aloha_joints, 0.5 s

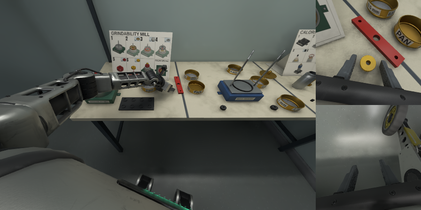R joints -39 15 5 77 -141 33 -55, 94 -328 488, 18 11 -98, -50 87 0, 50. L joints 66 31 -87 67 -120 28 19, 654 129 818, 64 -35 -69, -48 -88 1, 54. Torso joints 403. Base. Camera 113 25 1273, 61 21 -76, 33 -94 0
[1.145, 0.534, -1.510, 1.167, -2.098, 0.489, 0.339, 0.49, -0.674, 0.267, 0.094, 1.349, -2.466, 0.580, -0.959, 0.46, 0.403, 0.000, 0.000, 0.000]

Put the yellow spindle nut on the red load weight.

[1.159, 0.547, -1.504, 1.194, -2.100, 0.512, 0.348, 0.22, -0.674, 0.267, 0.094, 1.349, -2.465, 0.579, -0.960, 0.46, 0.403, 0.000, 0.000, 0.000]
